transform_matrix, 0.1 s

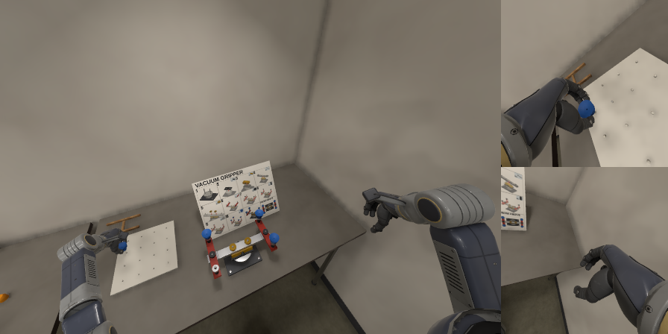R 394 -390 366, 0 0 -100, 92 -39 0, 44, tips 15 18 124, 24 76 125, 6 76 125, -10 40 66, -22 39 59. L 519 532 80, 0 1 -100, -94 -34 -1, 30, tips 16 -24 124, 24 -68 125, 6 -68 125, -10 -41 57, -22 -41 52. Base. Camera 120 -5 801, 79 -5 -61, -7 -100 0
right matrix: 0.390 0.921 0.001 0.394 0.921 -0.390 -0.001 -0.390 0.000 0.001 -1.000 0.366; gripper: 0.044; thumb: 0.015 0.018 0.124; index: 0.024 0.076 0.125; middle: 0.006 0.076 0.125; ring: -0.010 0.040 0.066; little: -0.022 0.039 0.059
left matrix: 0.339 -0.941 0.003 0.519 -0.941 -0.339 0.008 0.532 -0.006 -0.005 -1.000 0.080; gripper: 0.030; thumb: 0.016 -0.024 0.124; index: 0.024 -0.068 0.125; middle: 0.006 -0.068 0.125; ring: -0.010 -0.041 0.057; little: -0.022 -0.041 0.052
base: 0.000 0.000 0.000

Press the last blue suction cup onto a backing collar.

right matrix: 0.390 0.921 0.001 0.393 0.921 -0.390 0.000 -0.390 0.000 0.001 -1.000 0.366; middle: 0.006 0.077 0.125; little: -0.021 0.039 0.059
left matrix: 0.339 -0.941 -0.001 0.507 -0.941 -0.339 0.004 0.494 -0.004 0.000 -1.000 0.103; gripper: 0.015; thumb: 0.017 -0.043 0.119; index: 0.023 -0.059 0.123; middle: 0.006 -0.058 0.122; little: -0.021 -0.041 0.052
